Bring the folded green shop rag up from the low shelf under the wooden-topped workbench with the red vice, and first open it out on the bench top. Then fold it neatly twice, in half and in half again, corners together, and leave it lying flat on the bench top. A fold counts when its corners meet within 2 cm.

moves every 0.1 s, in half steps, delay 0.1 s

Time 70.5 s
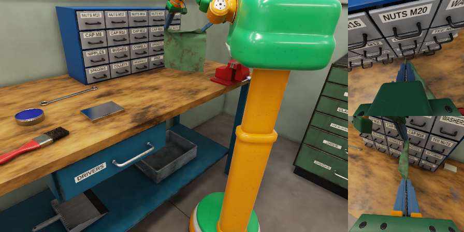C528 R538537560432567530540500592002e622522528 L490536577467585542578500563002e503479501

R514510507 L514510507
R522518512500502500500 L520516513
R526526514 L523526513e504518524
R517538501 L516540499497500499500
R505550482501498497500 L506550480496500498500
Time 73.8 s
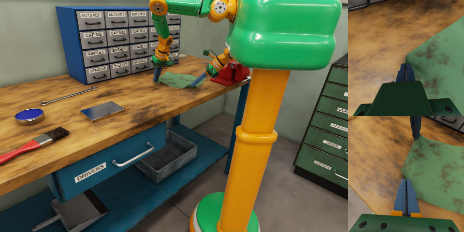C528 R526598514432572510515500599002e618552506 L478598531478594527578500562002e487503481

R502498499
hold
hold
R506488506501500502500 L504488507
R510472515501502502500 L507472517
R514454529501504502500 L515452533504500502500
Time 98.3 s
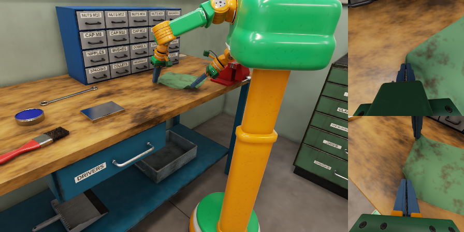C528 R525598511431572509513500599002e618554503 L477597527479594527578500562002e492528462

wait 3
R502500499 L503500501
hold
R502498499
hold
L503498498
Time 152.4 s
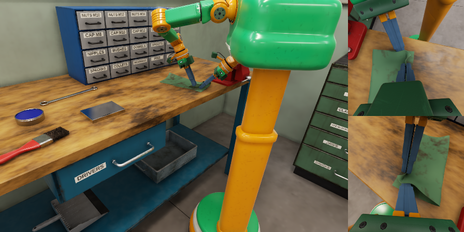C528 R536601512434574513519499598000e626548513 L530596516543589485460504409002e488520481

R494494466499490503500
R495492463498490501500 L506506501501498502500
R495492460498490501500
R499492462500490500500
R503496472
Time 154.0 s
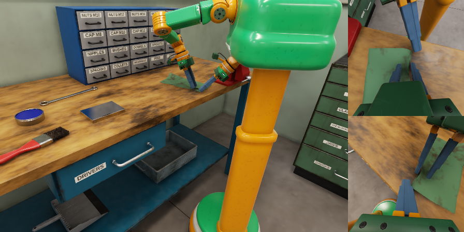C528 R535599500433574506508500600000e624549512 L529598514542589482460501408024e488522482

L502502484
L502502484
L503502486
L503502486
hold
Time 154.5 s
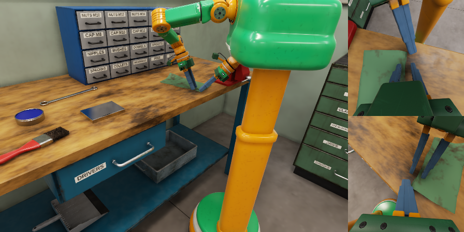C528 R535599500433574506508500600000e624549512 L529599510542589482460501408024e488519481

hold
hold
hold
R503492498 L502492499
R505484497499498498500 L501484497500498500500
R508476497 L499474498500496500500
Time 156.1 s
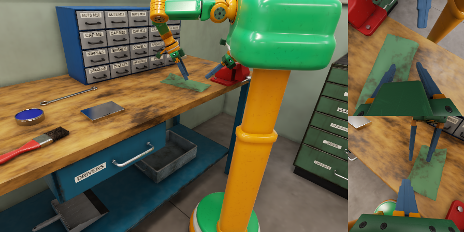C528 R542583504431572510515500599000e630545517 L519588521549587496491500400054e486511479

L498500501
hold
hold
hold
hold
R503498501 L498498501500494500500
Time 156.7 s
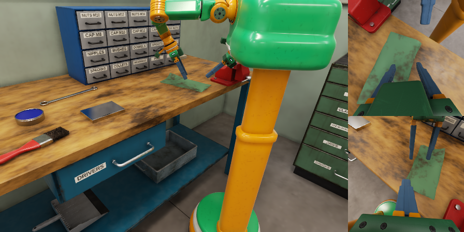C528 R542583504432572511516501599000e630544517 L518588522549587497494500400054e486510479

R507498503501502502500 L493496507500488500500
R509498506 L485494514501480497500
R511496510501502502500 L481492522501474497500
R510494512501504502500 L476490525501468497500
R513496513501504502500 L474490526501466497500
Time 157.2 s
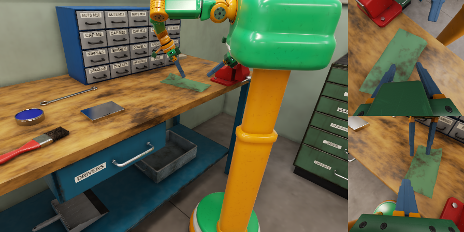C528 R544582507431571512517500598000e632544518 L514586526550586506511500401054e486509479

R513496513501504502500 L474490526499466498500
R513496513501504502500 L474490526499466498500
R513496513501504502500 L473490528501466497500
R513496513501504502500 L473490528501466497500
R512496511501504502500 L474492526501466497500
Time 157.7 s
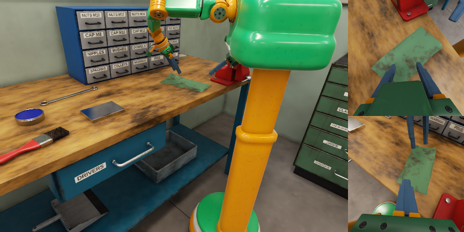C528 R547581511430570515521500598000e636544518 L506583534549584521542499409054e486507479

R509496511501504502500 L474494526502466499500
R506498506 L477496523502466499500
R506498501 L480500520499466498500
L482502519499466498500
R502500499 L483502521501466497500
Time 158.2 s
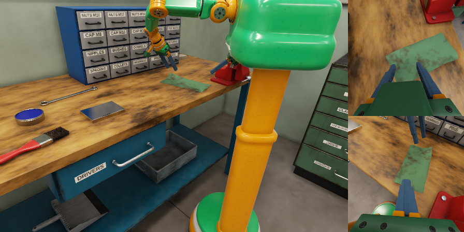C528 R549580513430570517523500597000e639543518 L499583541542583536568497427054e486506478

L483504521501466497500
L482504519501466497500
L483502518501466497500
L484502515499468498500
L490502511500478500500
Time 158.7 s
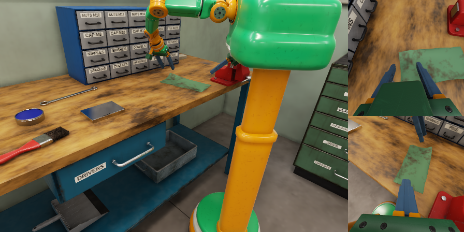C528 R548580513430570517523500597000e639543518 L494584547532582548587494452054e486505478

L494502506502486499500
L497500502
L500498500500498500500
hold
hold
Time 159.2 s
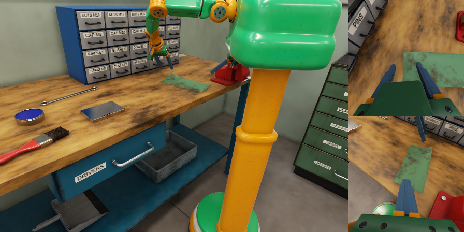C528 R548580513430570517523500597000e639543518 L492584549528582550592493460054e486505478

hold
hold
hold
L502498496
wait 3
L508506502499500503460
L517514508501500504500
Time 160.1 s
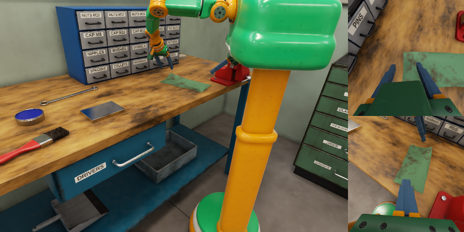C528 R548580513430570517523500597000e639543518 L492584548528582550591493460054e486505478

L525522517503500508500
L531530522505498508500
L530530523504498507500
L526528521503500505500
L518526517
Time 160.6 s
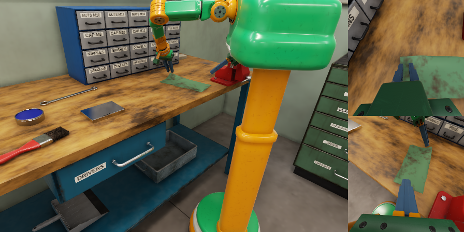C528 R548580513430570517523500597000e639543518 L498590553523582552592499461014e487513480

L512524514
L508518512
L508514512
L509510513
L509508513
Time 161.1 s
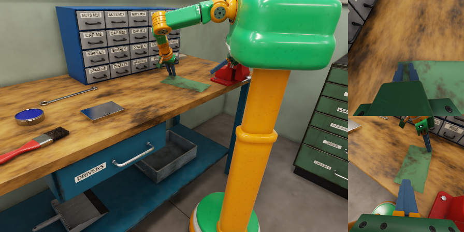C528 R548580513430570517523500597000e639543518 L501596558523582552592500460014e489523482

L508506512
L508504512
L505504508
L503502505501500502500
hold
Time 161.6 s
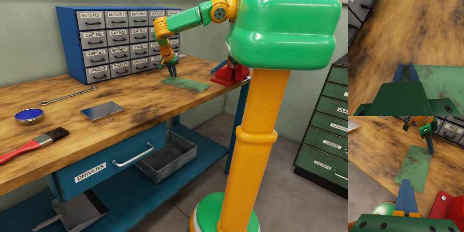C528 R548580513430570517523500597000e639543518 L502598562523582552592500460014e490527484

L503500501
hold
hold
hold
L501494497500500500540
L497486492
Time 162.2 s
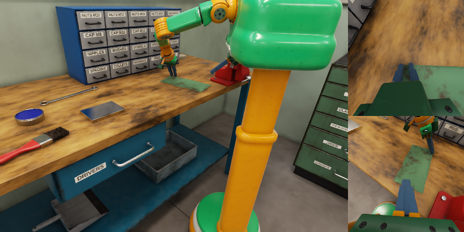C528 R548580513430570517523500597000e639543518 L502598562522582553592500461014e491527485

L491476479499502498500
L483474463498506494500
L475482452496510491500
L472494447496512491500
L481508460498510494500
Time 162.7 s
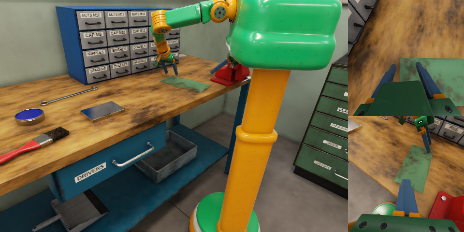C528 R548580513430570517523500597000e639543518 L498594555527582550590496457054e488520481

L491520475498506497500
L498522489
L501516494
L502508496
L502502496
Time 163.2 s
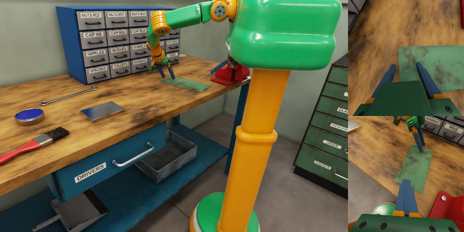C528 R548580513430570517523500597000e639543518 L495598550533582548588493452054e488522480

hold
hold
hold
L502502499
L503508498
L503510498
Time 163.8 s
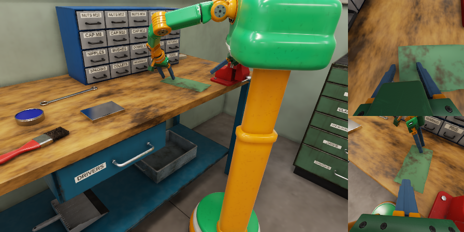C528 R548580513430570517523500597000e639543518 L495599550532582548588493453054e488522480

hold
L503508498
L503506498497500499492
L505506497
L510506493498500497490
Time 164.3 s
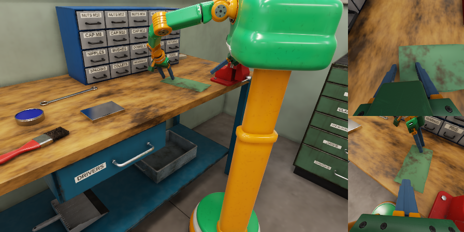C528 R548580513430570517523500597000e638543518 L495599550531582549588495453046e488522480

L514504493
L519504490498502497490
L521504488496502498490
L519504490497500499490
L518504491499500498490
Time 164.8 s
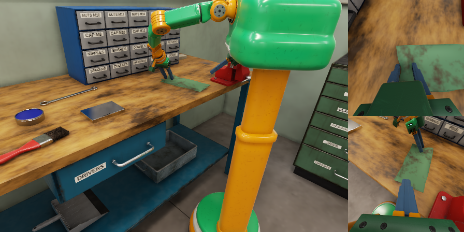C528 R548580513430570517523500597000e639543518 L497599549531582548588494453021e488521479

L512504492499500498494
L507504493
L507504493499502498493
R502500499 L509506492
L510506493
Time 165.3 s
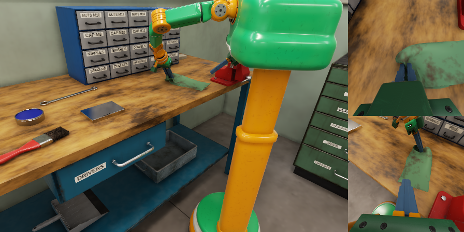C528 R548580513430570517523500597000e638543518 L499599548532581548588493453006e488520479

L512506492498500501495
L512504492
L509506492
L509506492
L509504492
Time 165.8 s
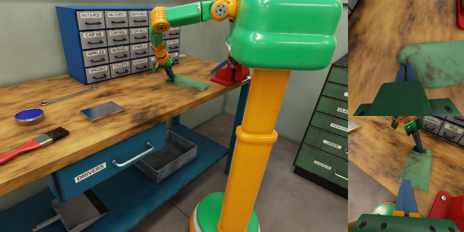C528 R549580513430570517523500597000e639543518 L501599547532582548588494453004e487519479

hold
hold
L505504497
hold
hold
hold
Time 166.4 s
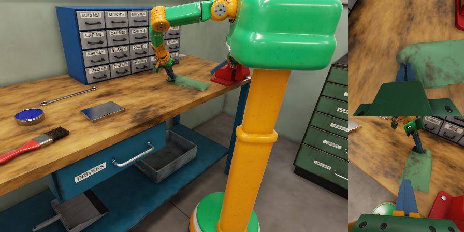C528 R549580513430570517523500597000e639543518 L501599547532582548588493453004e487518479

L502494496
L502482496
L503462498
R501498497 L502444499
R498494501501502502500 L497432502502500499500
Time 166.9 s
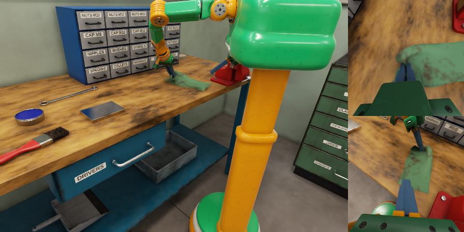C528 R548580513430570517523500597000e639543518 L501593546532582548588494453004e487513479

R493490507501506504500e489496505 L491428504
R484484515501508504500 L481422508503500501500
R478480521501510504500 L473420510503500505500
R477478523502512506500 L468418514503500505500
R478478521502512506500 L467418512503500505500
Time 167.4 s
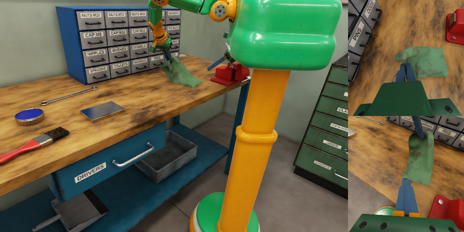C528 R544576517429567522530500596000e635542519 L496573548529582549588497453004e488495479

R480480518501510504500 L467422512
R485484514502510503500 L466424513504500502500
R489486512502508503500 L464428511
R491488508501506502500 L464434511
R493490507501506502500 L466438513500500500500
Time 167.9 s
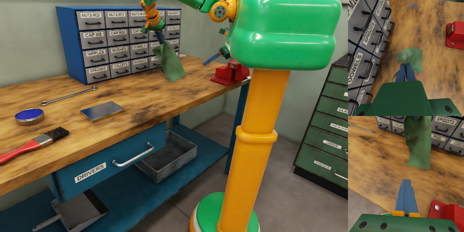C528 R539572522430565528538500593000e630542519 L486553552527582550588500453004e491487478

R493490507501506502500 L469442511
R496492505501504502500 L477454508
R498496501501502502500 L486470504
R502498499501502502500 L494484502
hold
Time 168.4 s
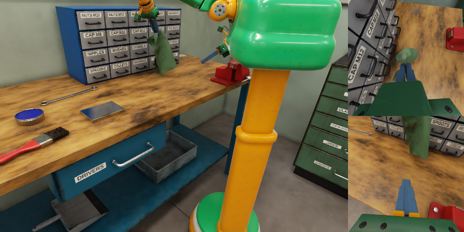C528 R537570524430564531541500591000e627542519 L479541554528582550588500452004e491486482

hold
hold
hold
hold
hold
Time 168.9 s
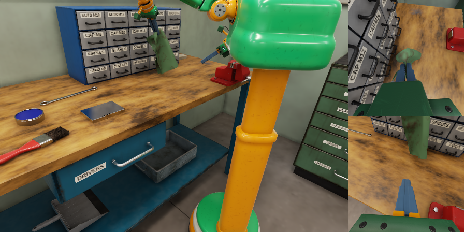C528 R537570524430564532542500591000e627542519 L479541555528582550588500452004e491486482

hold
hold
hold
hold
hold
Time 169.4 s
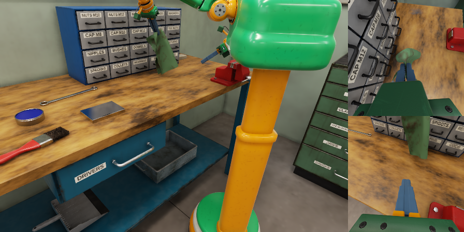C528 R537570524430564532542500591000e627542519 L479541555528582550588500452004e491486482

hold
hold
hold
hold
hold
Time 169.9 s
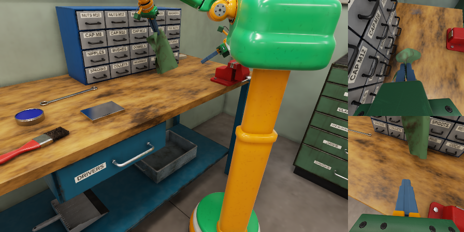C528 R537570524430564532542500591000e627542519 L479541555528582550588500452004e491486482

hold
hold
hold
hold
hold
hold
